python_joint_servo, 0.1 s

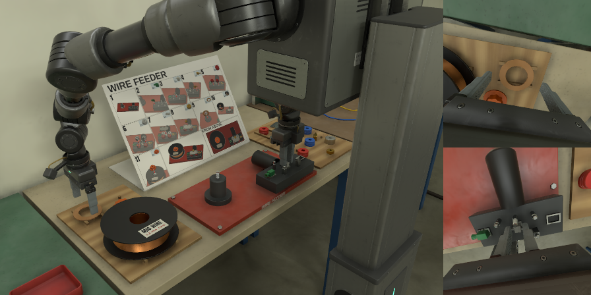R joints 61 27 -116 116 -65 -40 -4, 296 -191 80, 0 0 -100, 2 -100 0, 23. L joints 72 26 -128 53 -44 11 -145, 573 373 57, 0 0 -100, 100 -3 0, 102. Torso joints 940. Base. Camera -414 755 731, 65 -61 -46, -69 -73 -1
right.servo_j([1.073, 0.463, -2.028, 2.025, -1.130, -0.692, -0.076])
right.gripper.move(0.023)
left.servo_j([1.263, 0.458, -2.226, 0.921, -0.760, 0.201, -2.530])
left.gripper.move(0.102)
torso.move(0.940)
base.move(0.000, 0.000, 0.000)

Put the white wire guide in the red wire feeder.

right.servo_j([1.076, 0.465, -2.028, 2.032, -1.133, -0.691, -0.071])
